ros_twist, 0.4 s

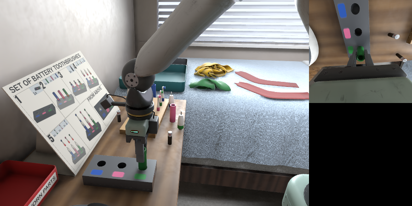R 505 -85 79, 0 0 -100, 0 -100 0, 23. Base. Camera 386 398 467, 15 -89 -43, -99 -17 -1

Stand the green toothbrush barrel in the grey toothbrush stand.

twist: {linear: {x: -0.001, y: 0.000, z: -0.014}, angular: {x: 0.00, y: 0.00, z: 0.00}}
gripper: {position: 0.000}
cmd_vel: {linear: {x: 0.000, y: 0.000}, angular: {z: 0.000}}
